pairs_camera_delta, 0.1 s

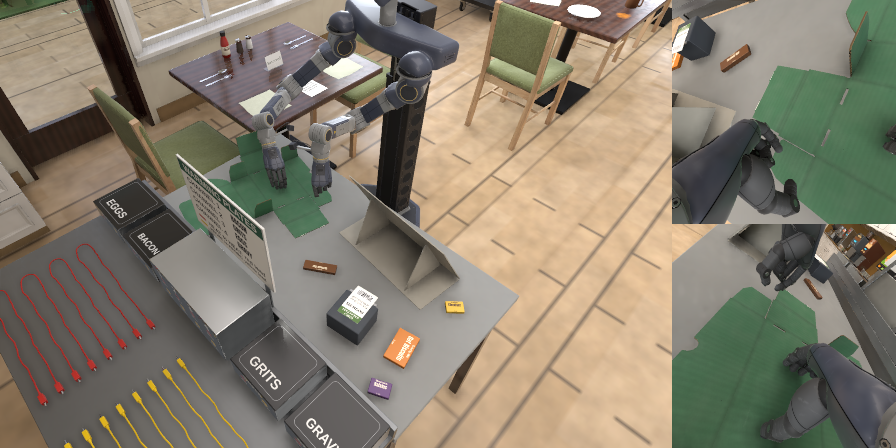R -231 -191 1824, 0 66 75, 36 70 -62, 84, tips 15 -2 124, 21 98 125, 4 96 125, -13 97 122, -28 96 107. L -73 -145 1734, -2 35 94, -1 -94 35, 26, tips 16 -18 112, 16 -74 111, 6 -44 73, -10 -40 65, -21 -39 59. Base. Camera 2035, 0 -67 -75

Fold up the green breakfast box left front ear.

R: position x=+1 y=+11 z=+12 rotation rx=-0.3 ry=-0.1 rz=+0.1 grip=-1 thumb thumb_x=+0 thumb_y=-1 thumb_z=+0 index index_x=+0 index_y=-1 index_z=+0 middle middle_x=+0 middle_y=+0 middle_z=+0 ring ring_x=+0 ring_y=+0 ring_z=+0 little little_x=+0 little_y=+2 little_z=-1 | L: position x=+33 y=+21 z=+0 rotation rx=+0.0 ry=+0.3 rz=-0.8 grip=+1 thumb thumb_x=-1 thumb_y=-1 thumb_z=-2 index index_x=+0 index_y=+0 index_z=-2 middle middle_x=+0 middle_y=+0 middle_z=+0 ring ring_x=+1 ring_y=+0 ring_z=+0 little little_x=+1 little_y=+0 little_z=+0 | base forward=+0 left=+0 turn_left=+0.0
